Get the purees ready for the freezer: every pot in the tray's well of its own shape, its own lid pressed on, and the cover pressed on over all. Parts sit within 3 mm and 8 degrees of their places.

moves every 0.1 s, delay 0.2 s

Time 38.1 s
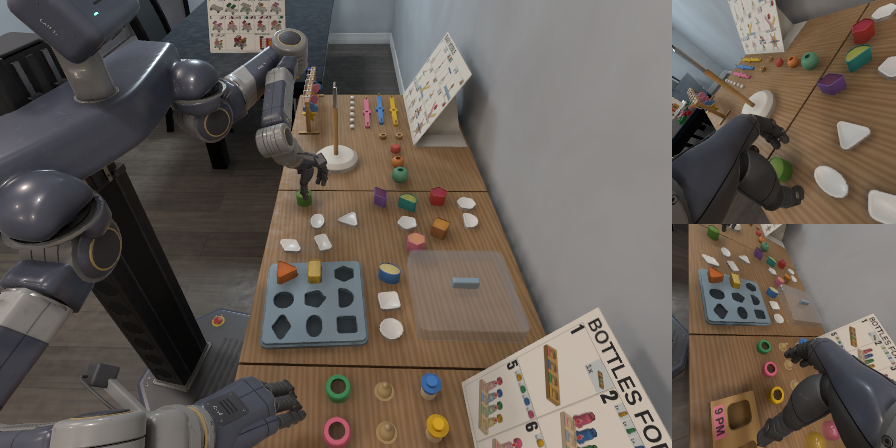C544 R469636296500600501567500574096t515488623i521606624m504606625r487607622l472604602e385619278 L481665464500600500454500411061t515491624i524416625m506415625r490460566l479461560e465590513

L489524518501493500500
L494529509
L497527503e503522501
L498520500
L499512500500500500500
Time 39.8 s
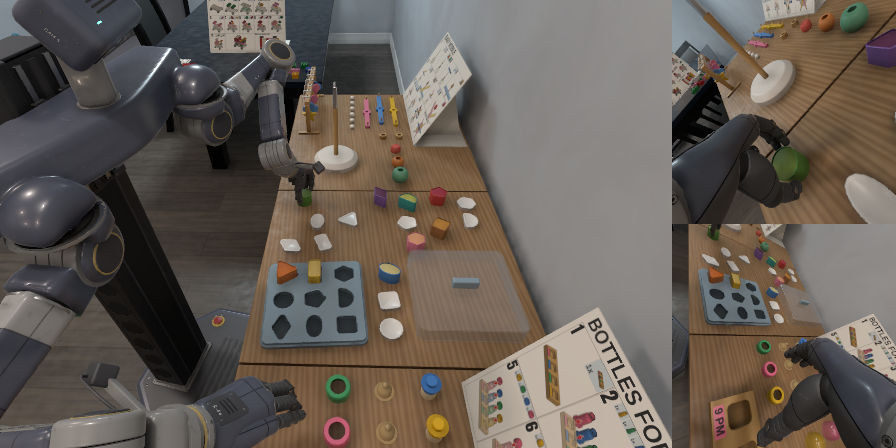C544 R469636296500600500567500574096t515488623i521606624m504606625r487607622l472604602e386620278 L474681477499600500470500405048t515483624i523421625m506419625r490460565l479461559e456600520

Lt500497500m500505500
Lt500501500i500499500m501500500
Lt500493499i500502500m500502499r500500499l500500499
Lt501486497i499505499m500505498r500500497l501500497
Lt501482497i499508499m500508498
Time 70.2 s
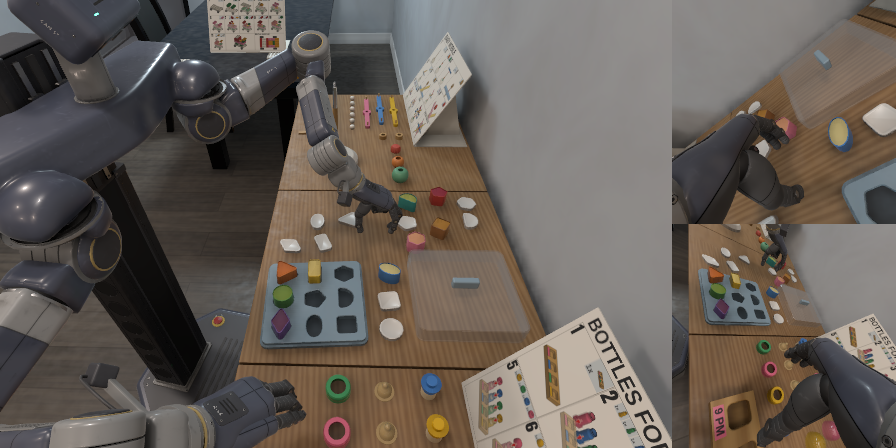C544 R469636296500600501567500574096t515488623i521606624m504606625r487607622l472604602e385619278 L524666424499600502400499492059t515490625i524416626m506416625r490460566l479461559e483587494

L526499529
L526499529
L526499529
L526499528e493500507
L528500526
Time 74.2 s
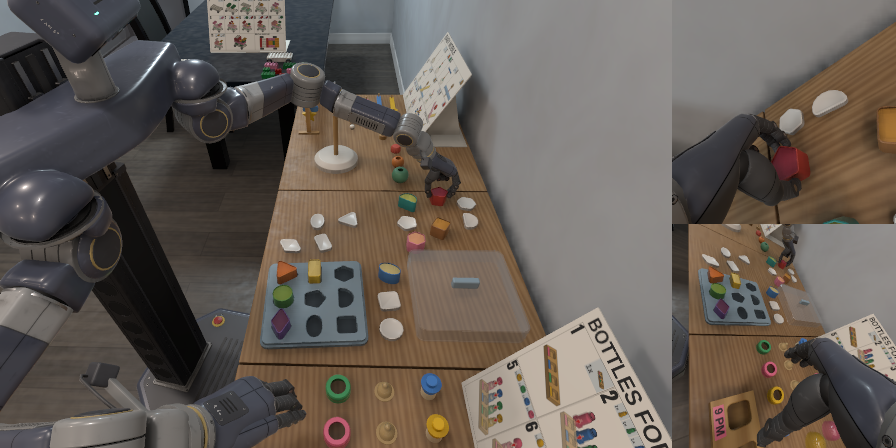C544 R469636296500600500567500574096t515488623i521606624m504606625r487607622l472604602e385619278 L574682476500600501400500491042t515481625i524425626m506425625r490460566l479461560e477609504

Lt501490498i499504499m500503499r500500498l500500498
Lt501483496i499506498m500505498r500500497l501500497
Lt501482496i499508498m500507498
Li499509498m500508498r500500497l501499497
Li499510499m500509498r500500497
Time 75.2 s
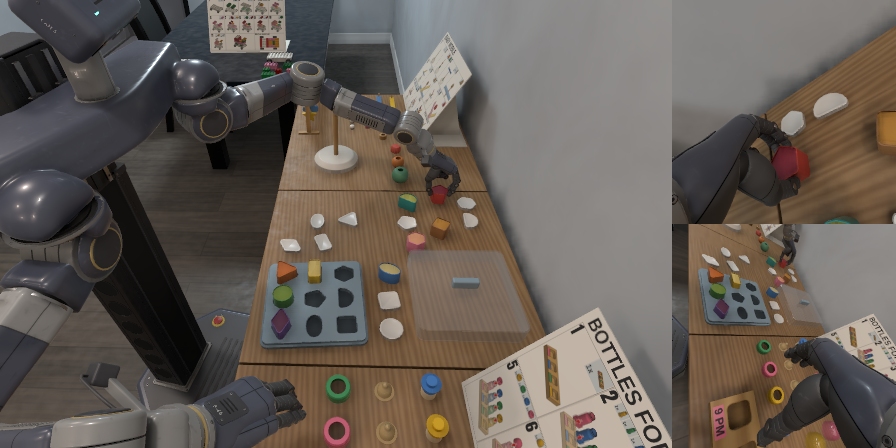C544 R470636296500600500567500574096t515488623i521606624m504606625r487607622l472604602e385619278 L574679476500600501400500491038t515479624i524426626m506426625r490460560l479460554e477609505

L490470493r500499498l500499498e496482504
L483479486
L478486480
L475494476r499499499l500499499
L475499476e498490501
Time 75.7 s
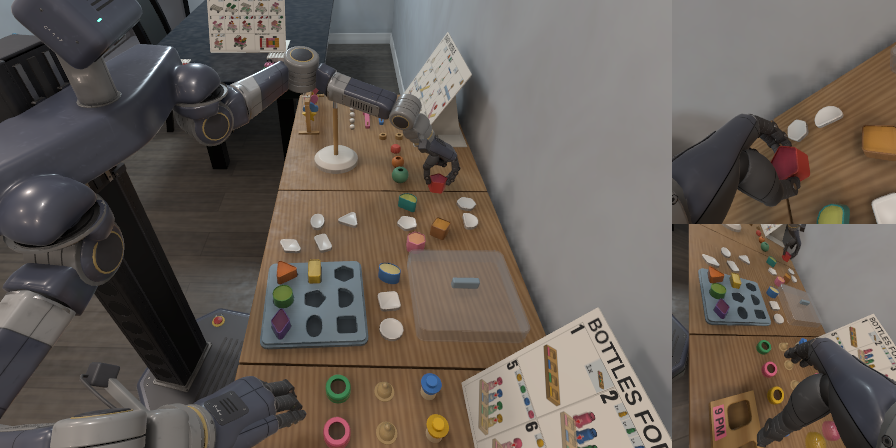C544 R469635296500600500567500574096t515488623i521606624m504606625r487607622l472604602e385620278 L569666471500600501400500491038t515479624i524426626m506426625r490459557l479459552e474600507

L475500475500501501500
L475499475r500499499
L474499475
L474499475e501493497
L474499475500501500500
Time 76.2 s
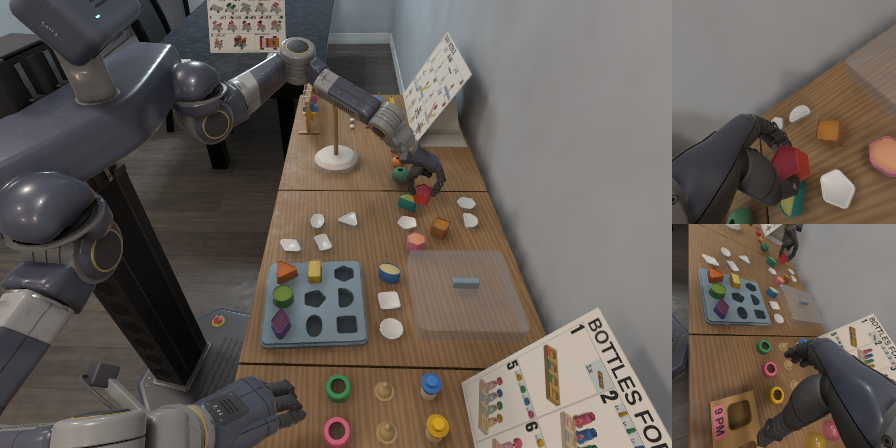C544 R470636296500600500567500574096t515488623i521606624m504606625r487607622l472604602e385620278 L554665455500600501400500491038t515479624i524426626m506426625r490458556l478458551e472594508

L474500475
L474500475
L474501476e506497494
L475500476
L475500475500501500500
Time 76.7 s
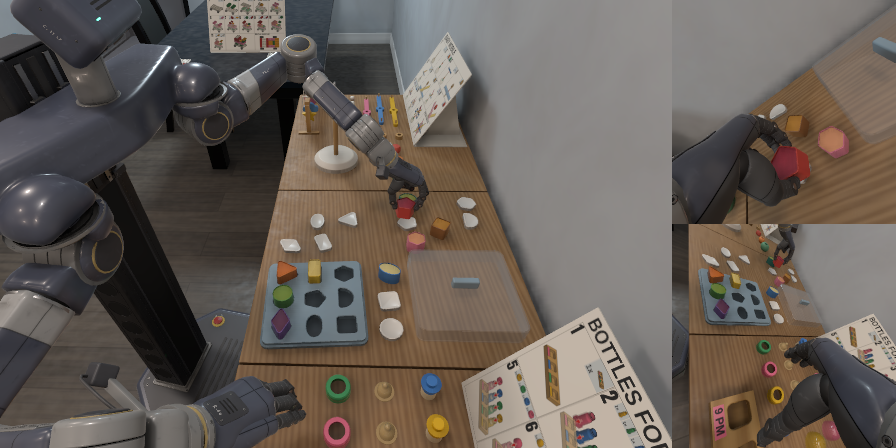C544 R469636296500600500567500574096t515488623i521606624m504606625r487607622l472604602e386620278 L542665442500600501400500492038t515479624i524426626m506426625r490458556l478458551e473593507

L476500475e510499489
L476499475
L475499476500501501500
L474500477e512500485
L474500477
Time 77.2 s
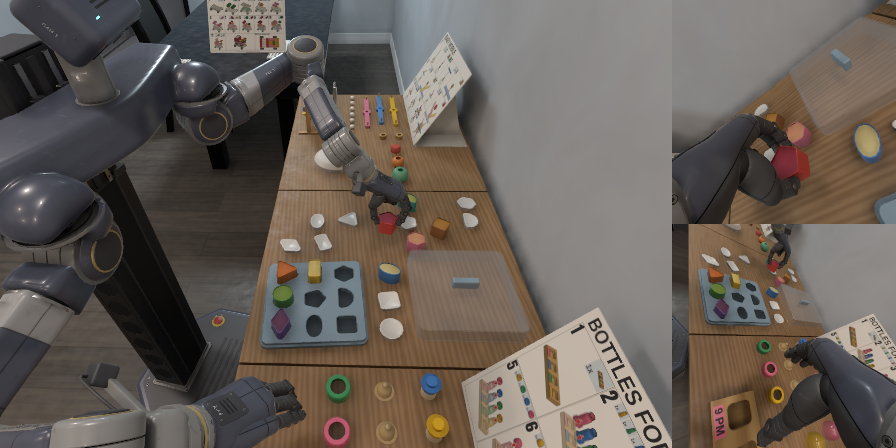C544 R469636296500600500567500574096t515488623i521606624m504606625r487607622l472604602e385620278 L529665428500600501400500493038t515479624i524426626m506426625r490458556l478458551e479592501

L474499476
L473499476500501500500e514501478
L473499476
L473499476
L473499476e513503471
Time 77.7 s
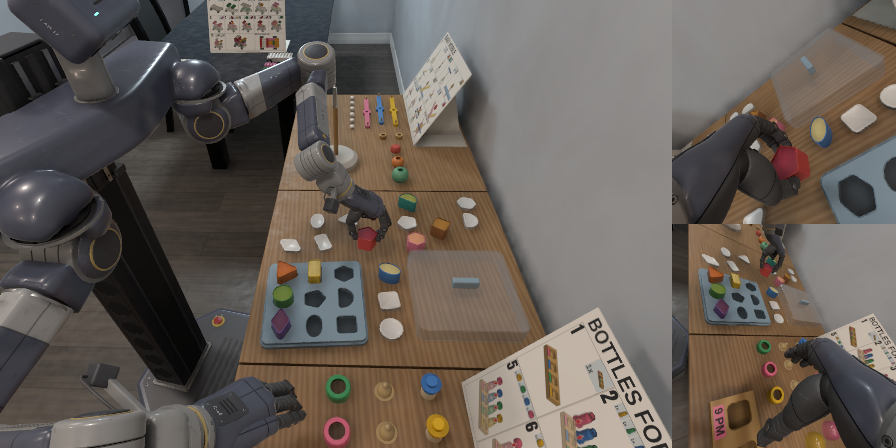C544 R470636296500600500567500574096t515488623i521606624m504606625r487607622l472604602e385619278 L515665414500600501400500494038t515479624i524426626m506426625r490458556l478458551e486592491

L474500476
L474500476500501500500
L474500476e510503466
L474500477
L475499476
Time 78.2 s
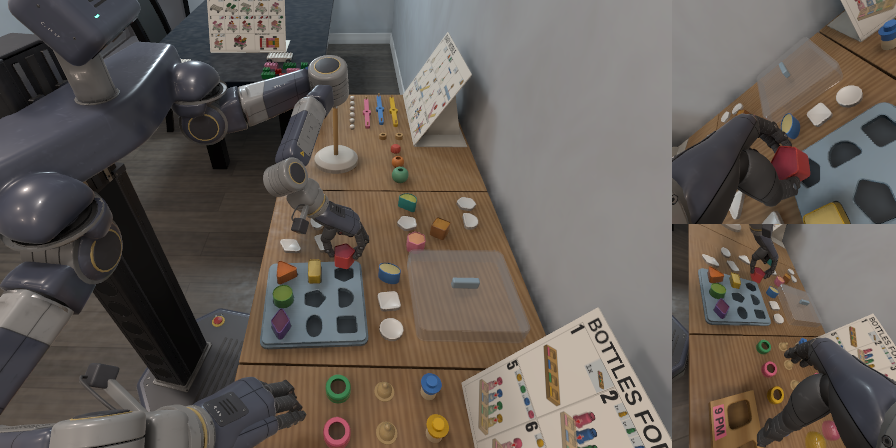C544 R469636296500600500567500574096t515488623i521606624m504606625r487607622l472604602e385619278 L501665400500600501400500495038t515479624i524426626m506426625r490458556l478458551e493595475

L475500476
L477506477500501500500t502484497i498510498r500499500e503507464
L480512480
L487516488
L493518495
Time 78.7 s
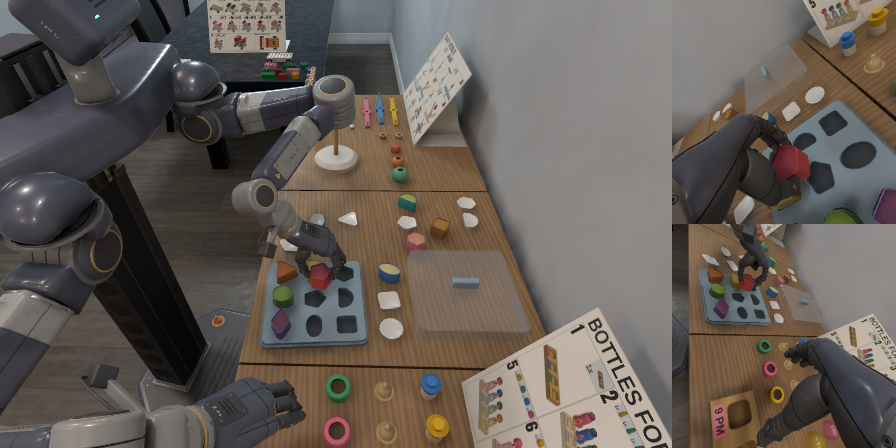C544 R469636296500600501567500574096t515488623i521606624m504606625r487607622l472604602e385619278 L488667386500600501400500496038t515479624i524426626m506426625r490457556l478458551e497598454

L497514499
L499508502e500502499
L499503502
hold
hold
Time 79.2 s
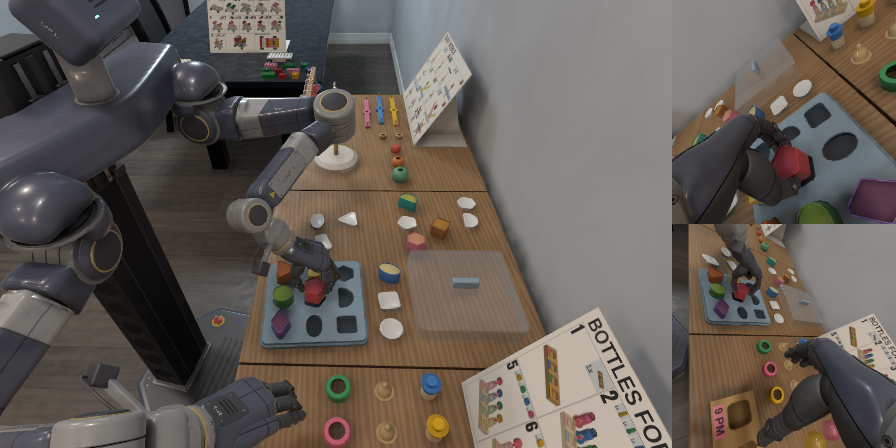C544 R469636296500600500567500574096t515488623i521606624m504606625r487607622l472604602e385620278 L485675384500600501400500496038t516480624i524427626m505427625r490457556l478458551e497603448

hold
hold
hold
L500500502
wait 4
L499500500
L498501500
L498502501500501499500
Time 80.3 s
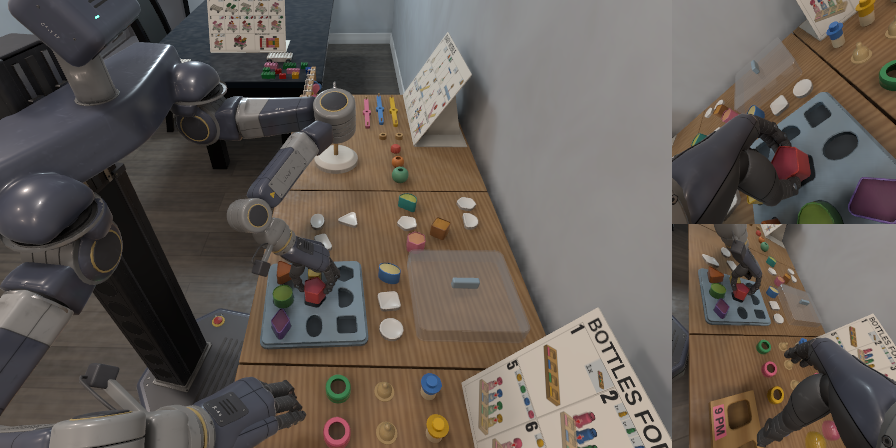C544 R469636296500600501567500574096t515488623i521606624m504606625r487607622l472604602e385620278 L485675384500600501400500496038t516480624i524427626m505427625r490457556l478458551e497603448

L499502501
L499502501
L499502502t500483497m501507498
L500503501
L500503501
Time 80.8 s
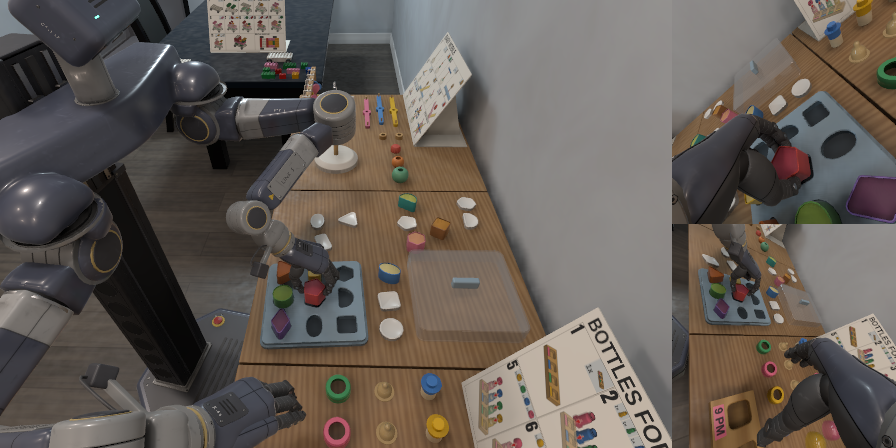C544 R469636296500600501567500574096t515488623i521606624m504606625r487607622l472604602e385620278 L485676384501600501400501497038t516480624i524427626m505427625r490457556l478458551e497604447

L499503501
L499503501
L500502501
L500502501
L500503502
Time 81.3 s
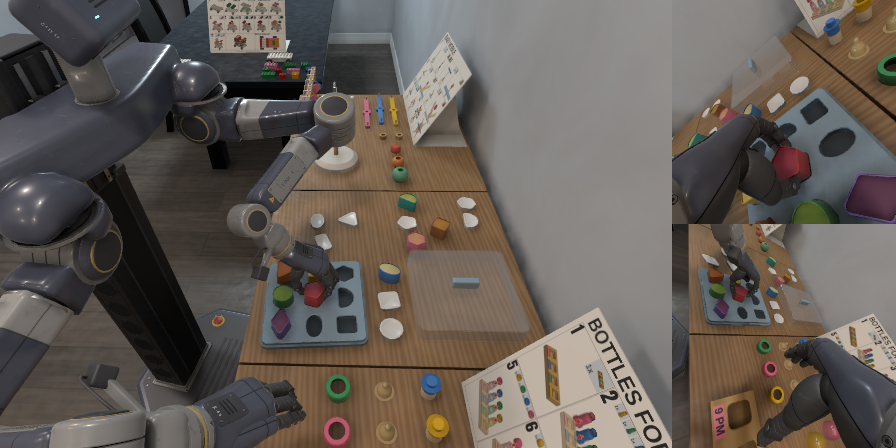C544 R469636296500600501567500574096t515488623i521606624m504606625r487607622l472604602e385620278 L485678384501600501400501497038t515480624i524427626m506427625r490457556l478458551e497605447

L500503502
L499502501
L499501501
hold
L500500501
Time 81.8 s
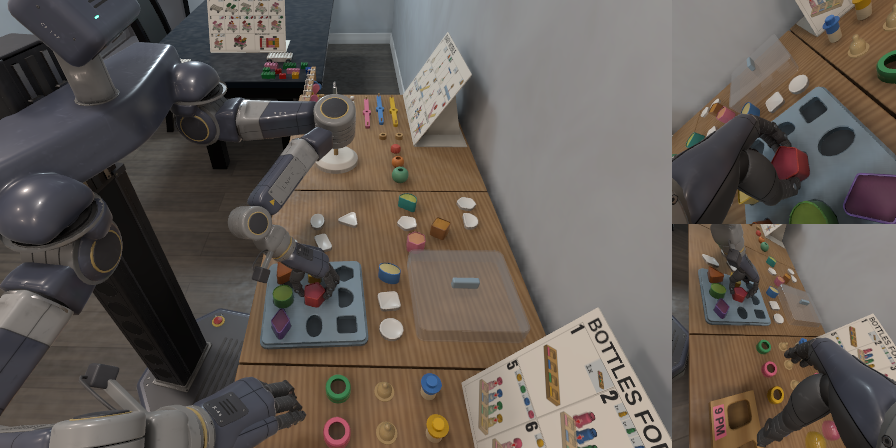C544 R469636296500600501567500574096t515488623i521606624m504606625r487607622l472604602e385620278 L485680384500600501400501497038t515480624i524427626m506427625r490457556l478458551e497606447

L500501502
hold
hold
L500501501
hold
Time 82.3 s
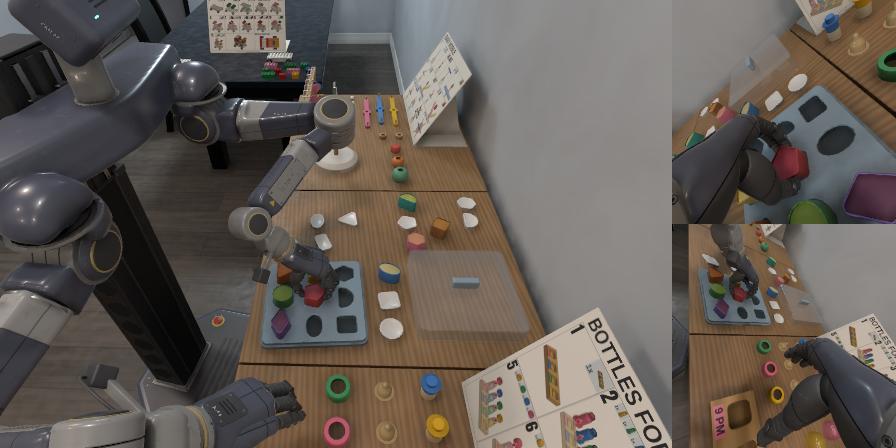C544 R469636296500600501567500574096t515488623i521606624m504606625r487607622l472604602e385620278 L485680384501600501400501497038t515480624i524427626m506427625r490457556l478458551e497606447

L500501501
L500501501
hold
L500500501
hold
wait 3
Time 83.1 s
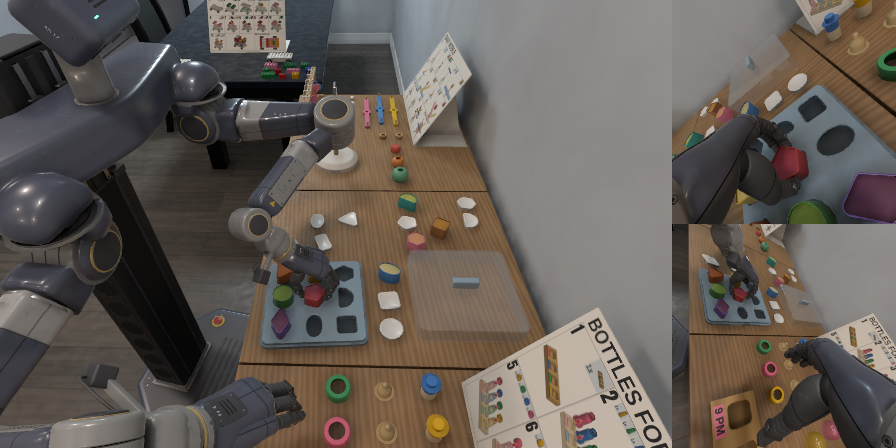C544 R469636296500600501567500574096t515488623i521606624m504606625r487607622l472604602e385620278 L485680384500600501400501497038t515480624i524427625m506427625r490457556l478458551e497606447

hold
Lt502484497i499508498
Lt501492499i499504499m500503499
Lt500501500i500499500m500499500
Lt499502500i500498500m500498500
Lt500503500i500497500m500497500
Lt500503500i500496500m500496500
Lt500504500i500496500m500496500r500502502l500501502
Lt500503500r500503504l501502503
Lt500501500r500502507l501502506
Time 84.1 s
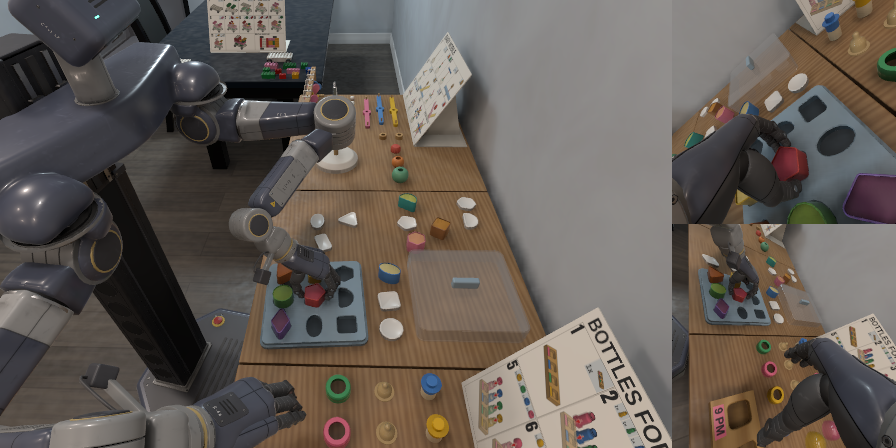C544 R469636296500600501567500574096t515488623i521606624m504606625r487607622l472604602e385620278 L485681384501600501400501497047t515484625i524423625m506423625r490457556l478458551e497606447

L499499501l500501503
Lr500501503
Lr500500502l500500502
Lr500500502
Lr500500502
L499498501r500500502l500500502
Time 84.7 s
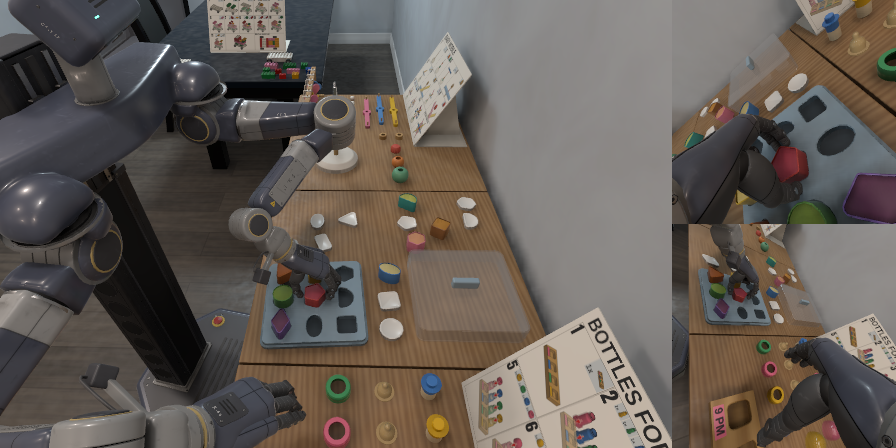C544 R469636296500600501567500574096t515488623i521606624m504606625r487607622l472604602e385620278 L485680384501600501400501497050t515486625i524421625m506421625r490460564l478460557e497606447

L499494501
L499489501
L499485502
L500481502
L503477501499499500500
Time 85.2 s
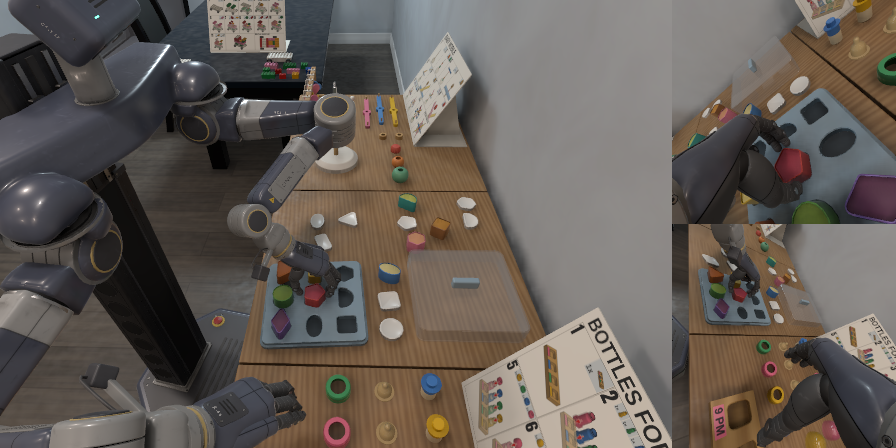C544 R469636296500600501567500574096t515488623i521606624m504606625r487607622l472604602e385620278 L485677384501600501400501497050t515486625i524421625m506421625r490460566l478460559e497605447

L508477503500494500500e500487505
L513481506500488500500
L518488508500484500500
L522494510500483500500e500494505
L523498511500483500500e499487504
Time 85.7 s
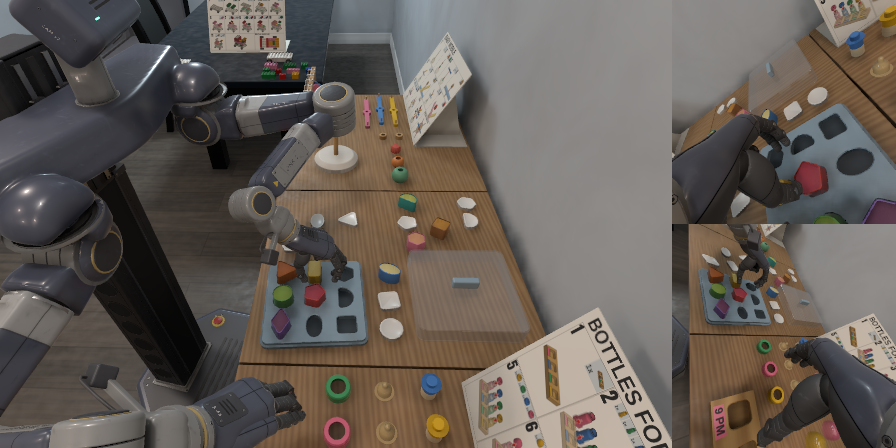C544 R469636296500600501567500574096t515488623i521606624m504606625r487607622l472604602e385620278 L490666386500600501401501485050t515486625i524421625m506421625r490460566l478460559e497600450

L523499510500484500500e499488503
L523499509500484500500
L524499510500483500500
L524500510500483500500e500498502
L524500510500484500500e499490499
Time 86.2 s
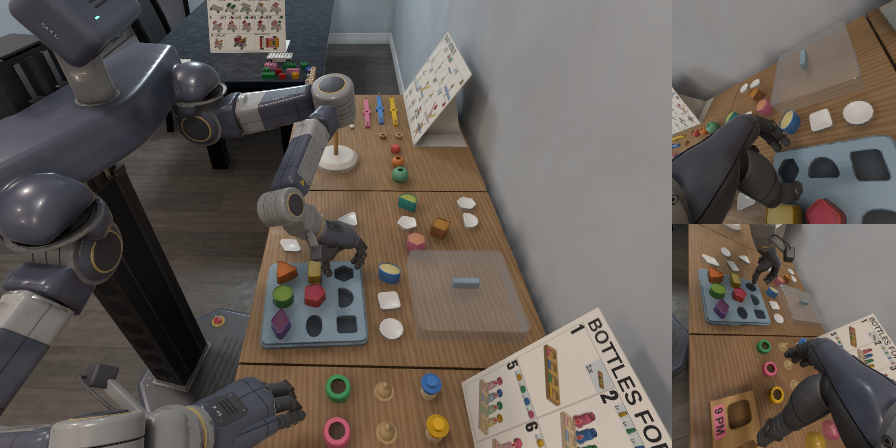C544 R469636296500600501567500574096t515488623i521606624m504606625r487607622l472604602e385620278 L504665392499600501413500451050t515486625i524421625m506421625r490460566l478460559e497597453

L523499509500484500500e499491498
L523498509500483499500
L523498510500484500500
L523499510500484500500
L523501510500483500500
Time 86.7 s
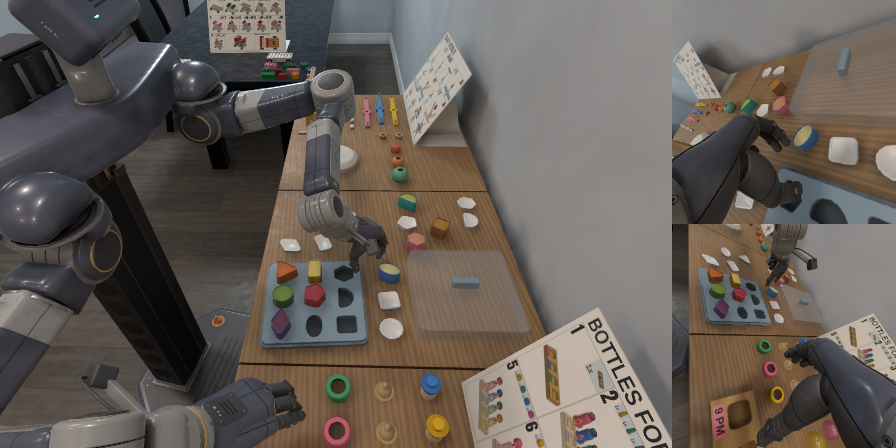C544 R469636296500600501567500574096t515488623i521606624m504606625r487607622l472604602e385620278 L517665397499600501430500428050t515486625i524421625m506421625r490460566l478460559e497594452

L522504510500484500500e500505495
L519510508500487499500
L515516506500491499500
L509521505500495500500
L503524504
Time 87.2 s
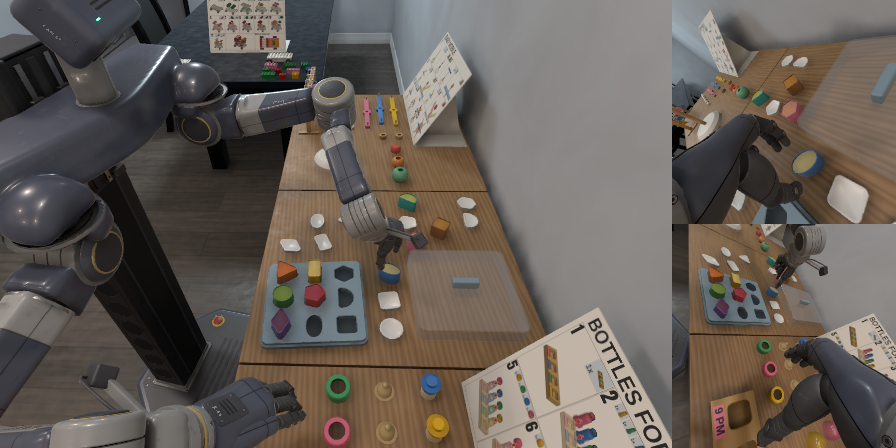C544 R469636296500600500567500574096t515488623i521606624m504606625r487607622l472604602e385620278 L529668402499600501453500412050t515486625i524421625m506421625r490460566l478460559e497598451

L500522503
L500518501499500499500e500507497
L500512500
L499507501
L499503502
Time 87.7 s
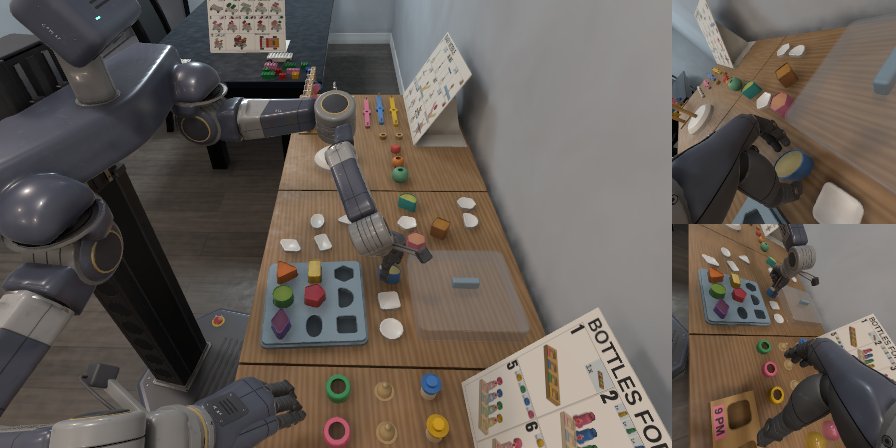C544 R469635296500600501567500574096t515488623i521606624m504606625r487607622l472604602e385620278 L531680403499600500456500410050t515486625i524421625m506421625r490460566l478460559e497604449

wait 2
Lt500499500i500501500
Lt500495500i500505500m500505500
hold
Lt500495500i500505500
Lt500495500i500505500m500504500
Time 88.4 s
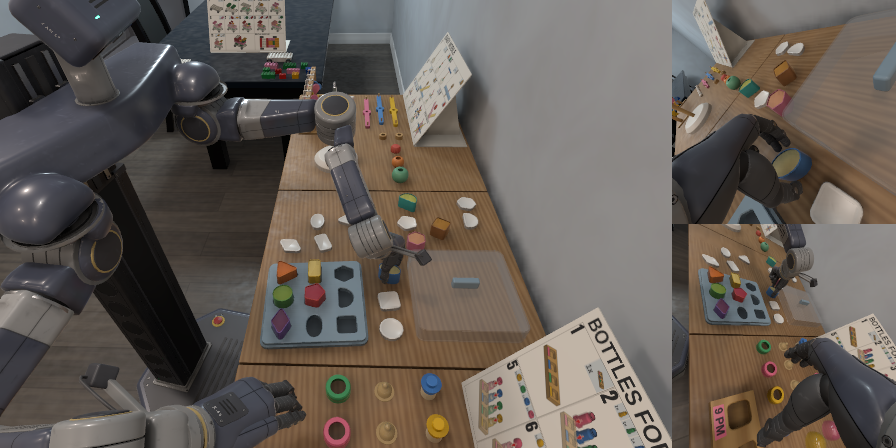C544 R469636296500600501567500574096t515488623i521606624m504606625r487607622l472604602e385620278 L531681403499600500456500410048t515485625i524422625m506422625r490460566l478460559e497605449

Li500505500m500504500
Lt500495500i500505500m500504500
Lt500495500i500505500m500504500
Lt500495500i500505500m500504500
Lt500500499i499500500m500504501
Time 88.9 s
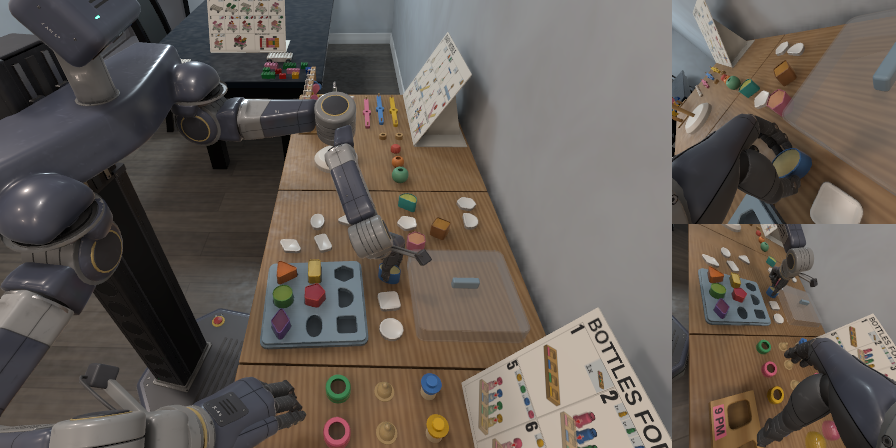C544 R469636296500600501567500574096t515488623i521606624m504606625r487607622l472604602e385620278 L531681403499600500456500410033t515478625i524430625m506429625r490460566l478460559e497605449

Lt500494498i499503499m500501499
Lt501487497i499506498m500503498r500500498l501500498
Lt501480496i499509498m500506497r500500497
Lt502481496i499509498m500507498l501500497
Lr500500497
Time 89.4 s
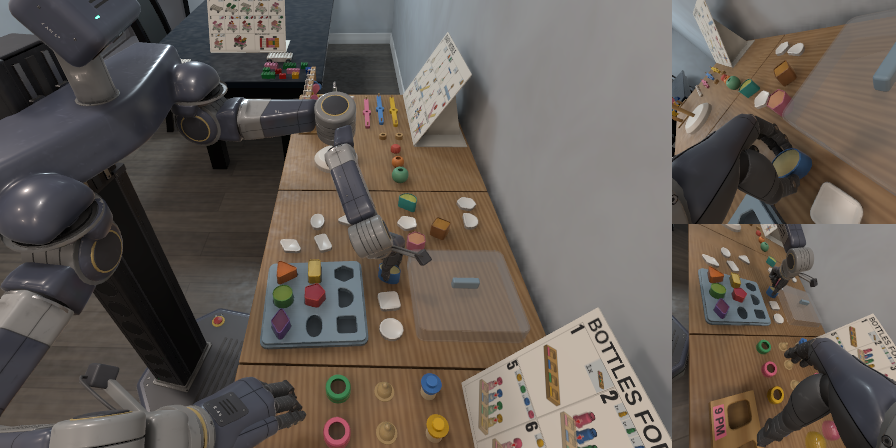C544 R469636296500600501567500574096t515488623i521606624m504606625r487607622l472604602e385620278 L531681403499600500456500410030t515476624i524432625m506431625r490460566l479460559e497605449

Li499510497m500508497r500500497l500500498
Lr500500497l500500498
Lr500500497l500500498
L499497501
L499494500i499509498r500499497l500499498
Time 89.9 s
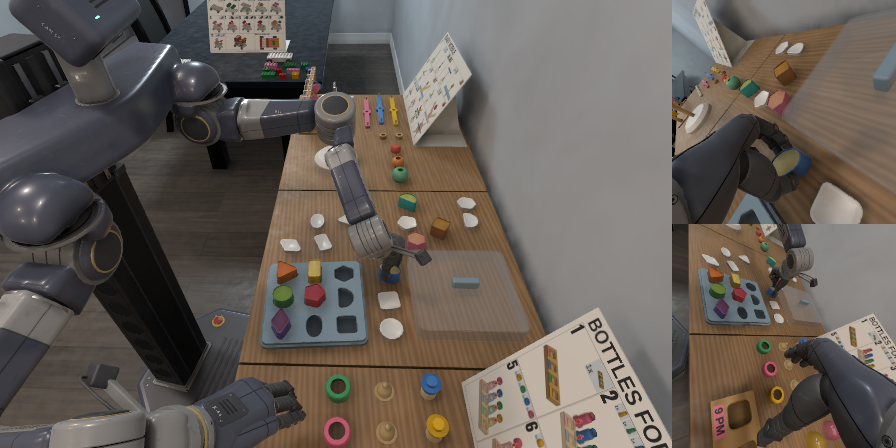C544 R469636296500600501567500574096t515488623i521606624m504606625r487607622l472604602e385620278 L531681403499600500456500410028t515475624i524432625m506431625r490460561l479460555e497605449

L500489501
L499483501
L497478501500501500500r500499498l500499498
L496474499500504500500
L492475495500508500500e499483502
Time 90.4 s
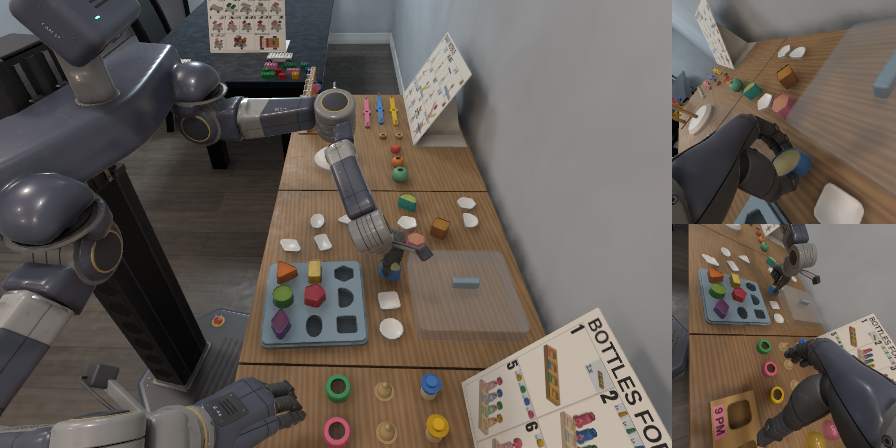C544 R469636296500600501567500574096t515488623i521606624m504606625r487607622l472604602e385620278 L531677403499600500456500410029t515475625i524432625m506431625r490459558l479459553e497603450

L485480490500512500500r499498499
L480487486500515500500
L478494484500516500500
L477499484500516500500
L476500484500516500500e499496493
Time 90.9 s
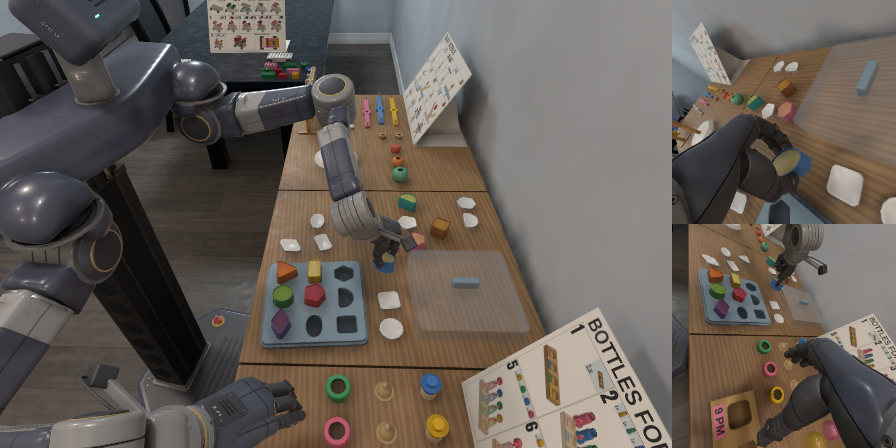C544 R469636296500600501567500574096t515488623i521606624m504606625r487607622l472604602e385619278 L525666398499600500441500419029t515475625i524432625m506431625r490457556l478458551e497596451

L476499483500515500500
L476499483500515500500
L476500483499516501500
L476499484499516501500e498497491
L476499484500516500500
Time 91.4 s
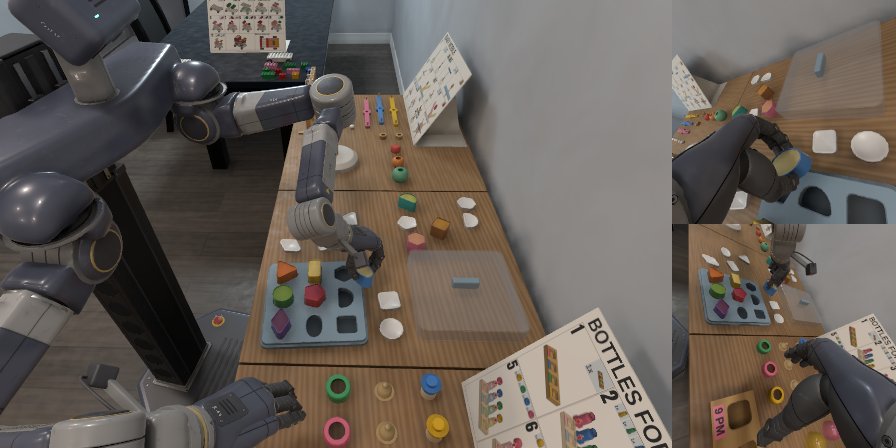C544 R469636296500600501567500574096t515488623i521606624m504606625r487607622l472604602e385619278 L512665388500600501419500441029t515475625i524432625m506431625r490457556l478458551e496594447

L477499483500516500500
L477500482500515500500
L476501483500515500500e497498486
L476501483499516500500
L477500483499516500500
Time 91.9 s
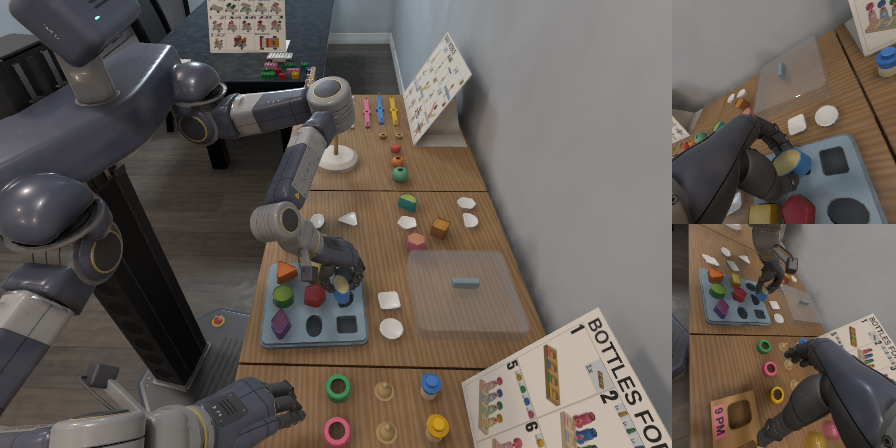C544 R469636296500600500567500574096t515488623i521606624m504606625r487607622l472604602e385620278 L498666376499600501404500471029t515475625i524432625m506431625r490457556l478458551e495593439

L479505484500513500500
L481512487500510500500
L486515491499506500500
L493515496e498507492
L499512500500501500500
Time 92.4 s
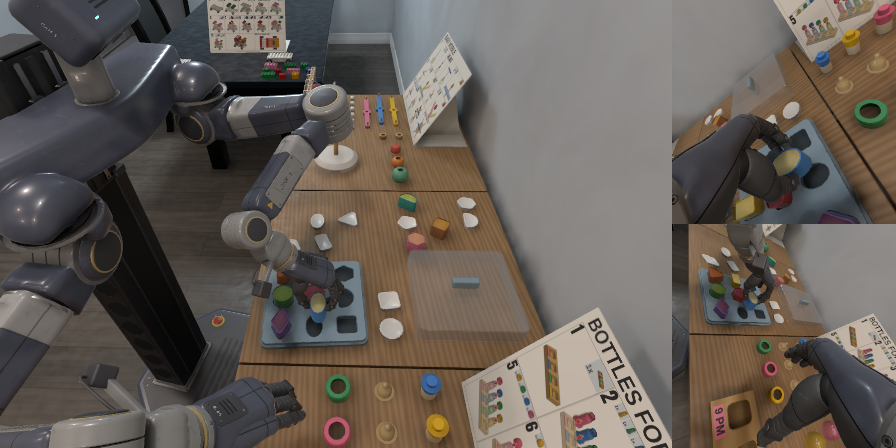C544 R469636296500600501567500574096t515488623i521606624m504606625r487607622l472604602e385620278 L487669367500600501400500494029t515475625i524432625m506431625r490457556l478458551e494595433

L500507501
L499504502
hold
hold
Lt503483496
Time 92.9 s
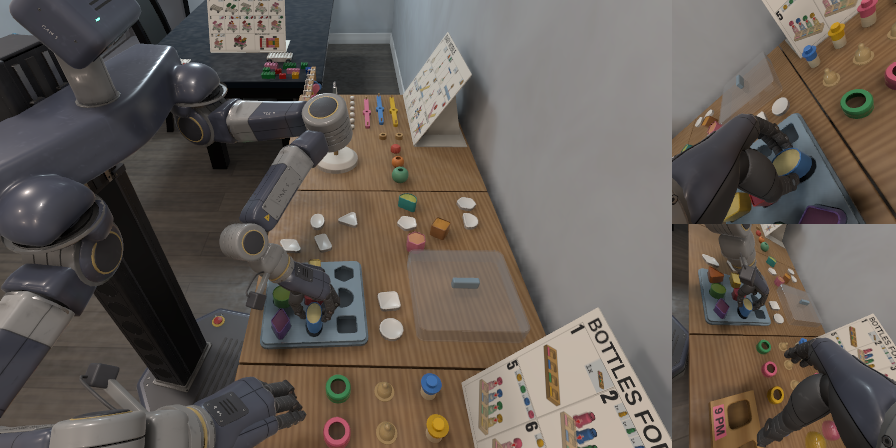C544 R469636296500600500567500574096t515488623i521606624m504606625r487607622l472604602e386620278 L486674366500600501400500496029t515475625i524432625m506431625r490457556l478458551e494598431

L500499501500499500500
L499500501500498500500
L498501500499497500500
L498502500499497499500
L499502501
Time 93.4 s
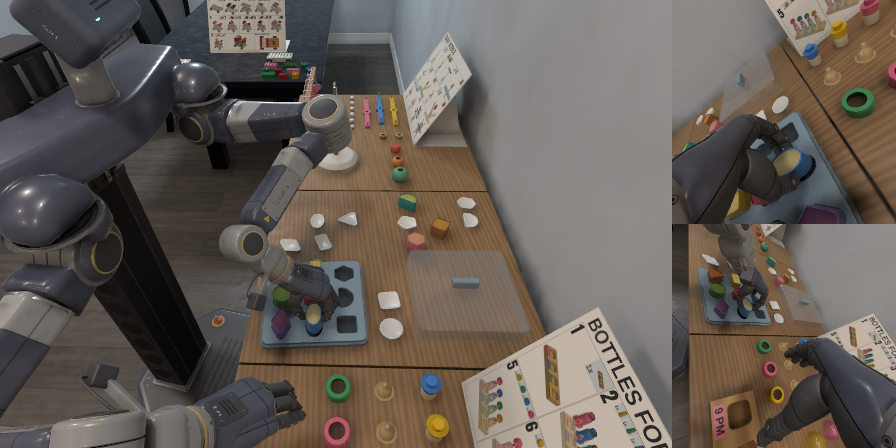C544 R469636296500600501567500574096t515488623i521606624m504606625r487607622l472604602e386620278 L486675366500600501400500494029t516475625i524432625m506431625r490457556l478458551e493598431

L499503502
L499503501
L499503501
L500503501
L500503501
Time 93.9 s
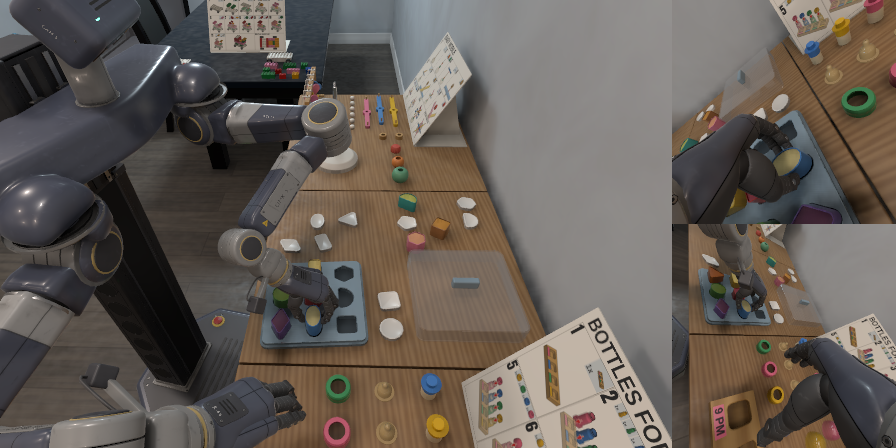C544 R469636296500600501567500574096t515488623i521606624m504606625r487607622l472604602e386620278 L485677366500600500400500492029t516475625i524432625m506431625r490457556l478458551e493600429

L500502501
L499502501
L499503501
L499504500
L500499500
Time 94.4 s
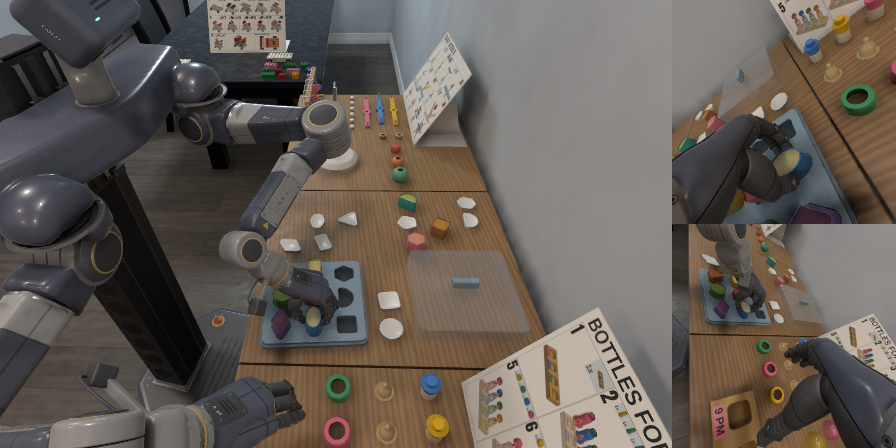C544 R469636296500600500567500574096t515488623i521606624m504606625r487607622l472604602e386620278 L485678366500600500400500492029t516475625i524432625m506431625r490457556l478458551e493601429

hold
hold
hold
L499499501
hold
